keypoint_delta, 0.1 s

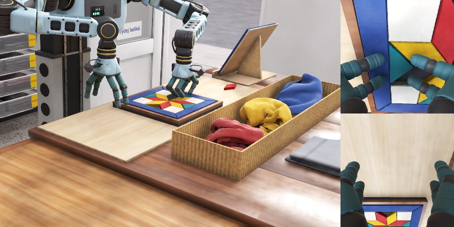R -178 493 1492, 0 100 0, -82 0 58, 112, tips 19 -66 131, 19 66 131, -19 66 131, -19 -66 131. L 73 567 1769, 1 100 1, -58 2 -81, 33, tips 19 25 109, 19 -24 109, -19 -24 109, -19 24 109. Base. Camera 594, 2 34 94, 100 -5 0

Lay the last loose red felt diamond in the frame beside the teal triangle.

R500500500t500500500i500500500m500500500r500500500 L501491500502501504497501497t500500500i500500500m500500500r500500500 B500500500
